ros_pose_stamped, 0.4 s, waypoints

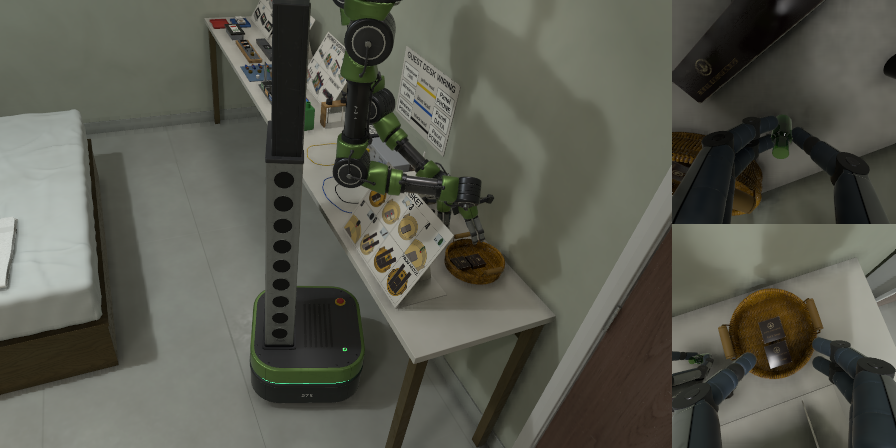R 499 -220 173, 42 0 -91, 8 -100 4, 62, tips 0 -40 146, 12 39 147, -12 39 147. L 485 -21 30, 22 -11 -97, 45 89 0, 14, tips 0 16 145, 12 -15 147, -12 -16 146. Base. Camera -122 -1501 1208, 10 78 -62, 99 -7 8
right_pose: {position: {x: 0.4988, y: -0.2199, z: 0.1727}, orientation: {x: 0.976, y: 0.041, z: 0.215, w: 0.010}}
right_gripper: {position: 0.0615}
right_thumb: {thumb_x: 0.0000, thumb_y: -0.0396, thumb_z: 0.1456}
right_index: {index_x: 0.0115, index_y: 0.0390, index_z: 0.1471}
right_middle: {middle_x: -0.0115, middle_y: 0.0390, middle_z: 0.1471}
left_pose: {position: {x: 0.4851, y: -0.0214, z: 0.0300}, orientation: {x: 0.228, y: 0.966, z: -0.028, w: 0.119}}
left_gripper: {position: 0.0137}
left_thumb: {thumb_x: 0.0000, thumb_y: 0.0156, thumb_z: 0.1452}
left_index: {index_x: 0.0115, index_y: -0.0149, index_z: 0.1467}
left_middle: {middle_x: -0.0115, middle_y: -0.0155, middle_z: 0.1463}
base: {forward: 0.0000, left: 0.0000, turn_left: 0.000}

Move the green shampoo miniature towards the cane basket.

right_pose: {position: {x: 0.4989, y: -0.2200, z: 0.1727}, orientation: {x: 0.976, y: 0.041, z: 0.215, w: 0.010}}
right_gripper: {position: 0.0621}
right_thumb: {thumb_x: 0.0000, thumb_y: -0.0397, thumb_z: 0.1455}
right_index: {index_x: 0.0115, index_y: 0.0387, index_z: 0.1472}
right_middle: {middle_x: -0.0115, middle_y: 0.0387, middle_z: 0.1472}
left_pose: {position: {x: 0.4850, y: -0.0211, z: 0.0298}, orientation: {x: 0.228, y: 0.966, z: -0.028, w: 0.119}}
left_gripper: {position: 0.0342}
left_thumb: {thumb_x: 0.0000, thumb_y: 0.0266, thumb_z: 0.1454}
left_index: {index_x: 0.0115, index_y: -0.0255, index_z: 0.1463}
left_middle: {middle_x: -0.0115, middle_y: -0.0253, middle_z: 0.1467}
